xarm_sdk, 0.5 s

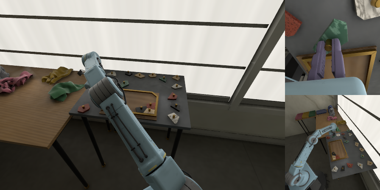R 766 100 916, 8 12 -99, 83 -56 0, 12. Base. Head -27 40. Camera 16 146 1445, 68 -35 -64, -45 -89 0
arm.set_servo_cartesian([765.6, 99.7, 916.3, 180.0, -8.3, 55.7])
arm.set_gripper_position(138)
base.move(0.0, 0.0, 0.0)
head.move(-26.9, 40.0)

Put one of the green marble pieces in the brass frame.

arm.set_servo_cartesian([681.1, 9.8, 928.3, 180.0, -8.5, 85.2])
arm.set_gripper_position(83)
